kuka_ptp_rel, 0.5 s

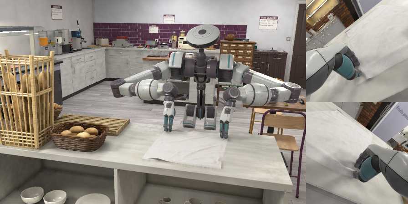R joints 91 51 -72 129 43 -88 73, 631 -131 935, -4 0 -100, 100 -1 -4, 17, tips 22 41 153, 29 77 154, 6 80 154. L joints 94 61 -74 127 47 -77 65, 651 204 935, -3 0 -100, -100 4 3, 17, tips 22 -40 153, 29 -76 154, 6 -79 154. Torso joints 438. Camera 2397 190 1599, -94 -23 -27, -24 97 1

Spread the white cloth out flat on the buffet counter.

R: PTP_REL {A1 0.03, A2 0.01, A3 0.07, A4 0.15, A5 0.04, A6 -0.14, A7 0.05}
R: GRIP(0.0)
R: SET_thumb({thumb_x 0.7, thumb_y 11.0, thumb_z -3.1})
R: SET_index({index_x 0.0, index_y -7.8, index_z -2.2})
R: SET_middle({middle_x 0.1, middle_y -5.6, middle_z -0.9})
L: PTP_REL {A1 -0.04, A2 0.06, A3 0.01, A4 0.18, A5 -0.07, A6 -0.04, A7 0.10}
L: GRIP(0.0)
L: SET_thumb({thumb_x 1.8, thumb_y -14.8, thumb_z -4.4})
L: SET_index({index_x -0.8, index_y 11.2, index_z -3.0})
L: SET_middle({middle_x 0.1, middle_y 6.7, middle_z -1.9})
